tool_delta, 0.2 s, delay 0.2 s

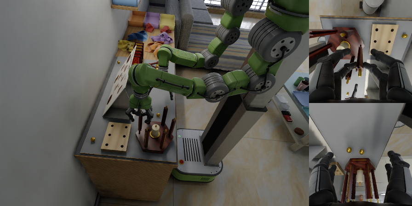R 91 719 720, -3 90 -43, 100 0 -7, 126, tips 19 -74 147, 18 74 147, -18 74 147, -18 -74 147. L -17 633 483, 0 100 0, -100 0 7, 47, tips 18 31 147, 18 -31 146, -18 -13 143, -18 13 142. Base. Camera 1645, 6 74 67, 100 -8 0

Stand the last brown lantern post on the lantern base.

R500500500i500500500m500500500r500499500 L501504509502501500499t500500500i500500500m500516493r500484493 B500500500
